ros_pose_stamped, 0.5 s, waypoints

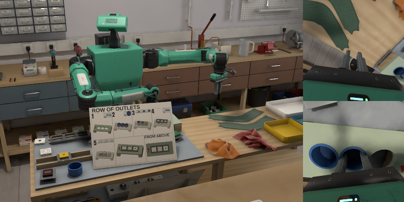R 470 83 60, 1 1 -100, 19 -98 0, 37. L 516 501 212, 0 -1 -100, 30 -96 1, 20. Base. Camera 2071 -631 942, -84 37 -39, 41 91 0
right_pose: {position: {x: 0.4703, y: 0.0834, z: 0.0599}, orientation: {x: -0.995, y: -0.097, z: -0.005, w: 0.003}}
right_gripper: {position: 0.0373}
left_pose: {position: {x: 0.5164, y: 0.5014, z: 0.2120}, orientation: {x: 0.989, y: 0.150, z: 0.002, w: 0.004}}
left_gripper: {position: 0.0198}
base: {forward: 0.0000, left: 0.0000, turn_left: 0.000}

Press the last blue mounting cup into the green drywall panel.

right_pose: {position: {x: 0.4701, y: 0.0835, z: 0.0585}, orientation: {x: -0.995, y: -0.098, z: -0.005, w: 0.002}}
right_gripper: {position: 0.0195}
left_pose: {position: {x: 0.5167, y: 0.5015, z: 0.2118}, orientation: {x: 0.989, y: 0.150, z: 0.002, w: 0.004}}
